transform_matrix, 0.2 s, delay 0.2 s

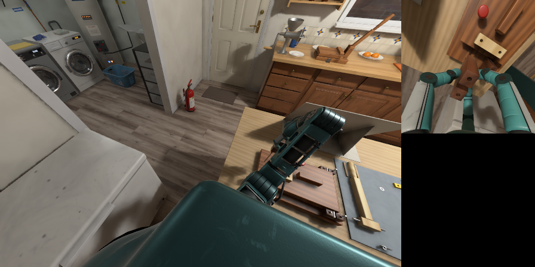R -119 -520 201, 2 -2 -100, -3 100 -2, 25, tips 0 -24 152, 16 9 151, -17 10 151. Base. Head -64 51. Camera 63 -69 695, 28 -56 -78, -90 -44 0
matrix: -1.000 -0.026 0.018 -0.119 -0.026 0.999 -0.020 -0.520 -0.018 -0.020 -1.000 0.201; gripper: 0.025; thumb: 0.000 -0.024 0.152; index: 0.016 0.009 0.151; middle: -0.017 0.010 0.151
base: 0.000 0.000 0.000
head: -1.115 0.891

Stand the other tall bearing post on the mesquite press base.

matrix: -1.000 -0.026 0.017 -0.120 -0.026 0.999 -0.023 -0.520 -0.017 -0.024 -1.000 0.193; gripper: 0.010; thumb: 0.000 -0.015 0.148; index: 0.015 0.003 0.150; middle: -0.017 0.004 0.149
head: -1.114 0.891
